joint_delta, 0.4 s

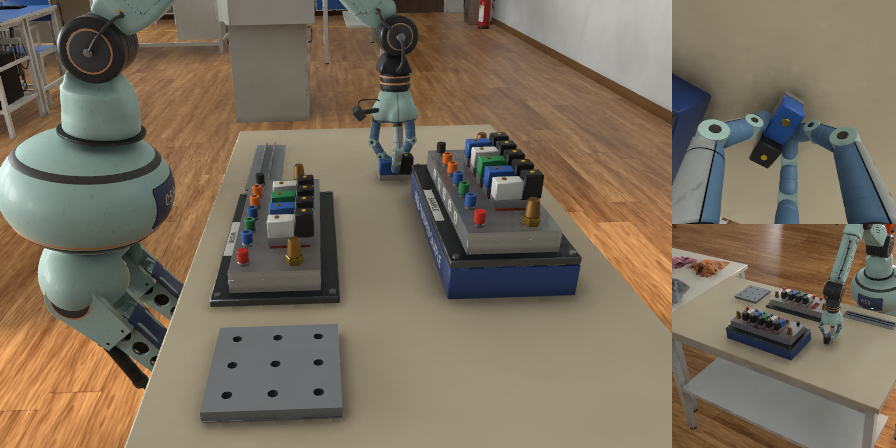R joints -1 37 92 -6 42 -87, 523 -8 853, 0 -6 -100, -4 100 -6, 16, tips 0 -23 147, 5 11 141, -6 11 141. Torso joints 255. Base. Camera 376 -1178 1294, 2 90 -44, 100 -3 -2

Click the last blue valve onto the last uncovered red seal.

R500498500500502500485t500531483i481481483m519481483
